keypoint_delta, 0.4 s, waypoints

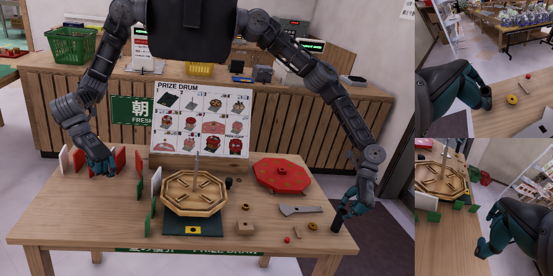R -274 543 718, 0 100 0, 85 0 -53, 29, tips 16 16 107, 16 78 108, 6 44 74, -10 40 66. L 531 628 727, -45 89 -3, -6 0 100, 13, tips 15 -27 124, 15 -65 125, 6 -43 66, -10 -41 58. Base. Camera 1516, 5 47 88, 99 -10 0

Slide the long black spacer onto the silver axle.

R500500500497500503505500498t500500500i500500500m500500499r500500499 L495424499503501493499501518t502483495i502516495m500499497r500499499
